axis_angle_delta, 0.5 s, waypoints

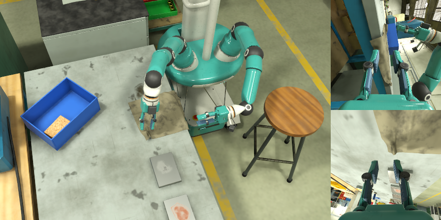R 598 -516 943, 34 -24 -91, 8 97 -23, 33. L 598 -259 868, 0 -100 0, -18 0 98, 30. Camera 1357 -679 2222, -53 17 -83, 30 96 1

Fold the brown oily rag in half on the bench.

right position: 0.9 0.7 -6.0; rotation: 0.89 -0.29 0.34 12.9; gripper: 2.7
left position: 0.0 0.0 0.0; rotation: -0.02 -1.00 -0.07 0.1
